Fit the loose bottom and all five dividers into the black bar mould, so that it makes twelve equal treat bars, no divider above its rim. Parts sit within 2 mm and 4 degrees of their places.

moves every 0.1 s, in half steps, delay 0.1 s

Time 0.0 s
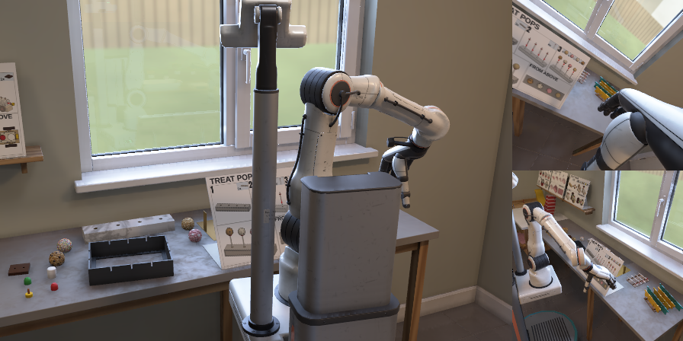C517 R611647655500600500475500597136t521485675i530648677m506649678r482650673l460647646e543551568

hold
B503496500
B510485500
R502500502 B518471500
B524462501
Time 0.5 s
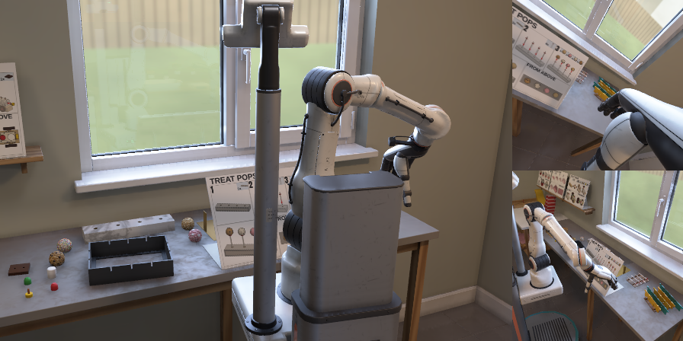C517 R618646662500600500475500597136t521485675i530648677m506649678r482650673l460647646e548551574

B526459501
B525461500
B519471500
B510484501
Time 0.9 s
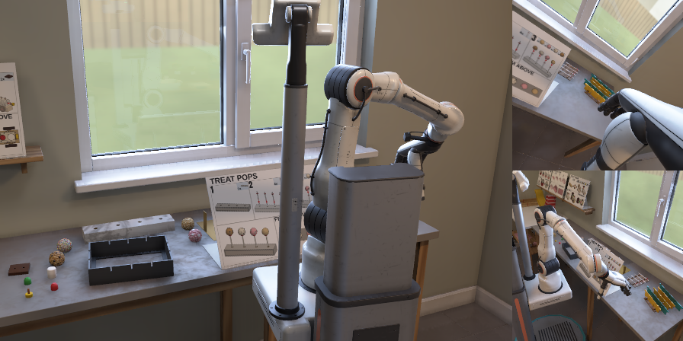C517 R630647675499600500475500597136t521485675i530648677m506649678r482650673l460647646e561551588

hold
hold
hold
hold
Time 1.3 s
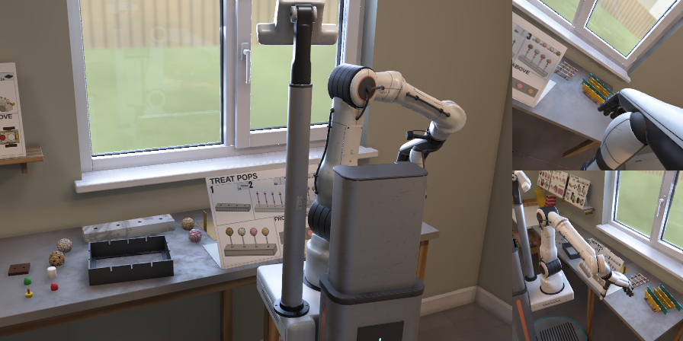C517 R630646675500600500475500597136t521485675i530648677m506649678r482650673l460647646e562551589

hold
hold
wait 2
Ri501500500m501500500r500485502l500497502
Ri503500500m502500500r501441491l502469509
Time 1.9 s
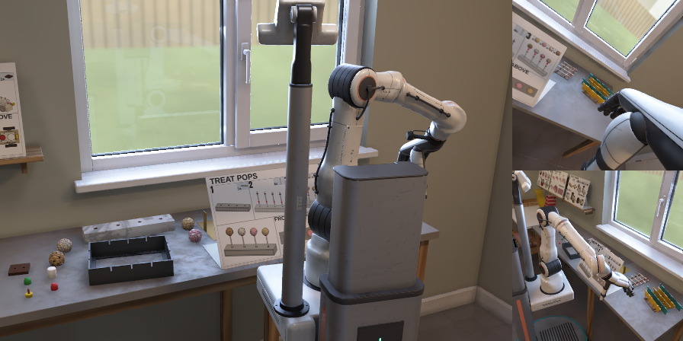C517 R630647675500600500475500597136t521485675i530648677m506649678r482647673l460647646e562551589

Rm503500500r502416458l509424494
Ri503501500r503429424l510413454
Rr501467433l506445433
Rr501493470l502484452
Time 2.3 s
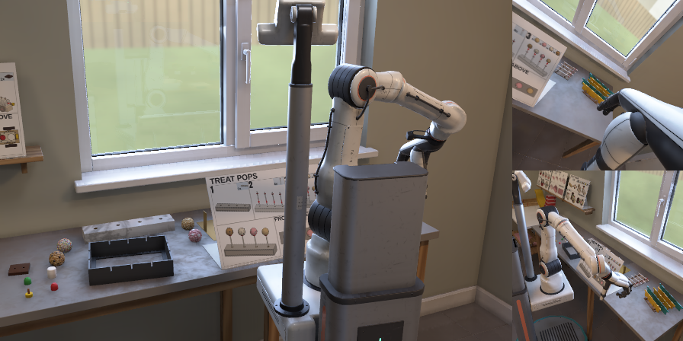C517 R630646675500600500475500597136t521484675i534649677m509649678r485556599l469553597e562551589

Rr501500497l500502479
Ri500499500r501501497l501502493
R493492509500498500500t500503501i500498501m500499500r501501494l501501495
R485482522500494500500t500508502i500497501m500496500l501500496
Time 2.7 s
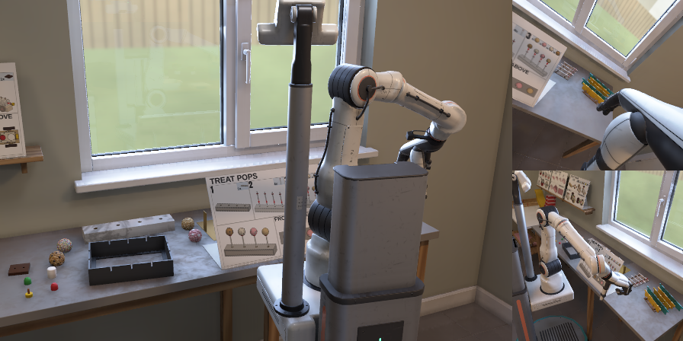C517 R629645677500600500474500596136t522486676i534645678m509649678r486557595l470555585e562551589

R474470537500490500500t500501500i500501500m500499500l500500499
R467464550500488500500t500513503i500493502m500492501r500501498l500500498
R459458559500486500500t500502500i500499500m500497500r499500500l500500501
R450454564500484500500i500499499m500496500
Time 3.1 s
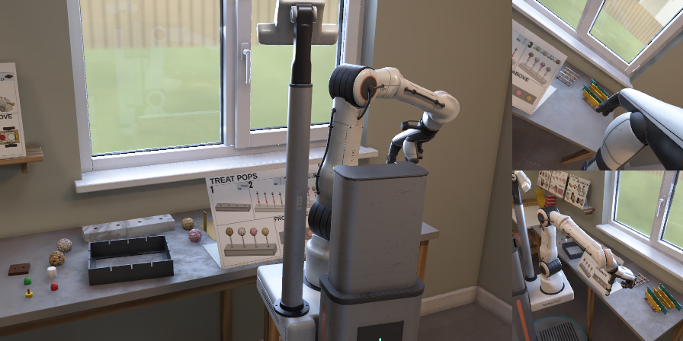C517 R622638687500600499465501594125t522495678i534639680m509642678r486557593l470555583e563552591

R447454561502482500500t500500498i500503498m500496499r500500501
R443456558502480502500t500502499i500503498
R441462556502480502500t500504500i500499498m500495500
R437464558502480502500t500504500m500495500
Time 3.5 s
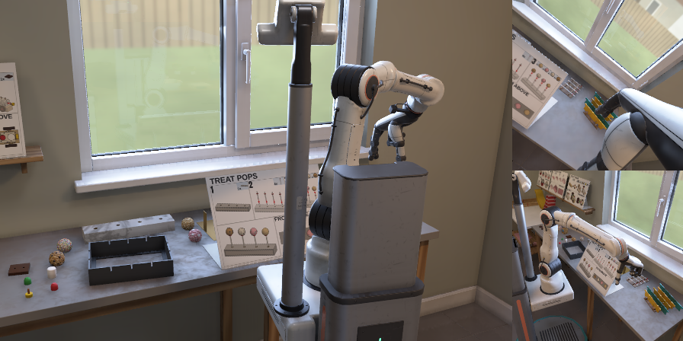C517 R608628702500600499450501587119t522496676i533636680m509638678r486557594l470555585e565552595

R429468556502478500500t500506500i501509497m500494500
R424476554502476500500t500505500i501512498m500495500
R420480549502474502500t499506500m500495500
R415480544502474502500t499505500i500502500m500495500
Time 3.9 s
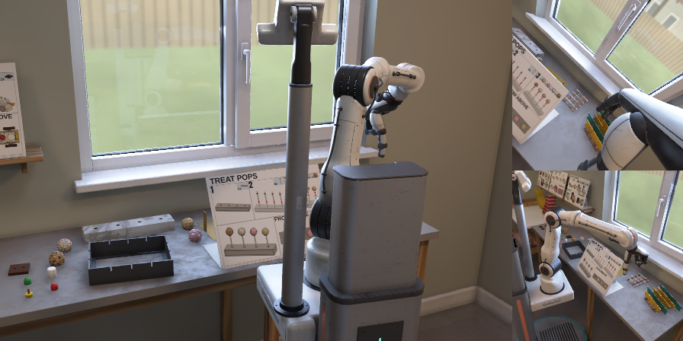C517 R591623713501600499435501576115t521503677i534647677m509631678r486557594l470555585e566553601

R414484536502474502500t500505500m500495500
R409490531502474502500t500505500m500495500
R411496530502476502500t500505500m500495500
R411496526502476502500t500505500m500495500
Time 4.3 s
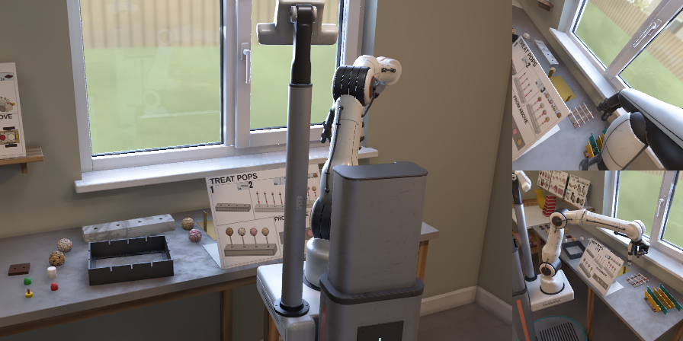C517 R571621721501600499421501562105t521509676i534647678m508624678r486557594l470555585e565554607

R410494523502474502500t500504500m500495500
R408494521502474502500t500504500m500495500
R408494519502474502500t500504500m501495500
R411498517502474502500m501495500
